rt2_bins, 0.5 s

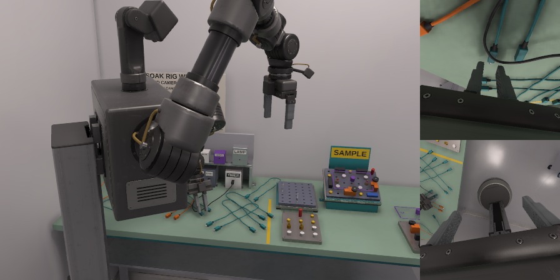R 456 -29 559, 0 0 -100, 0 -100 0, 110. L 384 432 34, 4 -41 -91, 100 9 0, 23. Base. Camera -119 -993 883, 33 88 -33, 94 -35 0

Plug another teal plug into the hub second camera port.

0 128 128 128 128 128 128 0 127 140 118 128 128 128 202 128 128 128
